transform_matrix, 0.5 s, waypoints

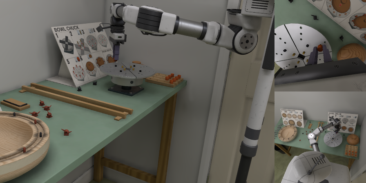R 805 -45 141, -1 0 -100, 70 -72 -1, 18. Base. Camera 92 1239 468, 39 -86 -32, -90 -44 8
matrix: 0.719 0.695 -0.010 0.805 0.695 -0.719 -0.002 -0.045 -0.008 -0.006 -1.000 0.141; gripper: 0.018
base: 0.000 0.000 0.000

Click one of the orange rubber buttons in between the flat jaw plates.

matrix: 0.719 0.695 -0.010 0.805 0.695 -0.719 -0.002 -0.046 -0.009 -0.006 -1.000 0.132; gripper: 0.000
